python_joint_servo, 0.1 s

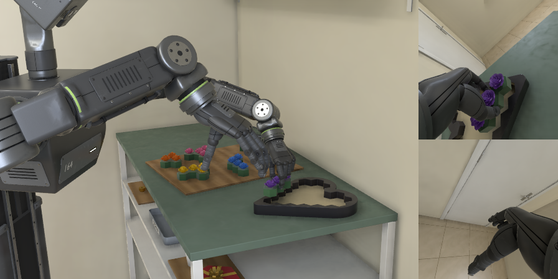R joints 113 57 -92 112 -102 81 -124, 525 -218 308, 0 0 -100, 100 0 0, 81, tips 13 -10 103, 18 89 104, 3 89 105, -11 90 102, -24 88 86. L joints 84 68 -99 88 117 -48 -50, 530 328 70, -1 0 -100, -56 83 0, 18, tips 13 -18 105, 12 -60 105, 5 -38 53, -9 -36 47, -18 -35 43. Torso joints 683. Base. Camera 699 -1039 603, -24 93 -28, 97 24 -4
right.servo_j([1.977, 0.998, -1.597, 1.955, -1.779, 1.409, -2.167])
right.gripper.move(0.081)
right.move_thumb(0.013, -0.010, 0.103)
right.move_index(0.018, 0.089, 0.104)
right.move_middle(0.003, 0.089, 0.105)
right.move_ring(-0.011, 0.090, 0.102)
right.move_little(-0.024, 0.088, 0.086)
left.servo_j([1.460, 1.190, -1.723, 1.532, 2.039, -0.834, -0.872])
left.gripper.move(0.018)
left.move_thumb(0.013, -0.018, 0.105)
left.move_index(0.012, -0.060, 0.105)
left.move_middle(0.005, -0.038, 0.053)
left.move_ring(-0.009, -0.036, 0.047)
left.move_little(-0.018, -0.035, 0.043)
torso.move(0.683)
base.move(0.000, 0.000, 0.000)

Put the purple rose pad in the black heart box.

left.servo_j([1.437, 1.177, -1.719, 1.518, 2.049, -0.817, -0.895])
left.gripper.move(0.004)
left.move_thumb(0.014, -0.032, 0.101)
left.move_index(0.014, -0.045, 0.101)
base.move(0.000, 0.000, -0.001)
